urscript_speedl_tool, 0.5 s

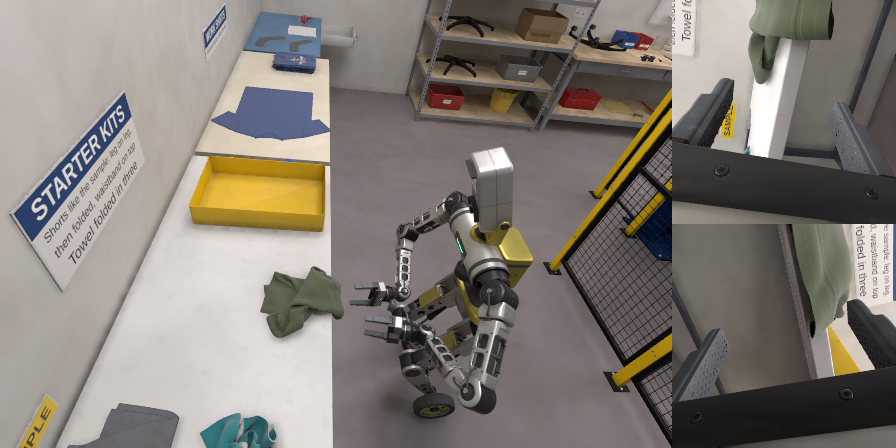R 213 1260 915, -99 -5 -15, 5 -100 1, 100. L 244 1188 730, -97 13 19, 12 99 -2, 80. Base. Camera 2010, 7 68 73, 99 -11 0

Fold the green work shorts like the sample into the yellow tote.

speedl(in_tool([-0.021, 0.011, 0.013, -0.07, 0.04, 0.00]), a=5) # right
rq_move(31) # right
speedl(in_tool([0.000, 0.000, 0.000, 0.00, 0.00, 0.00]), a=5) # left
rq_move(68) # left
set_base([0.000, 0.000, 0.000])
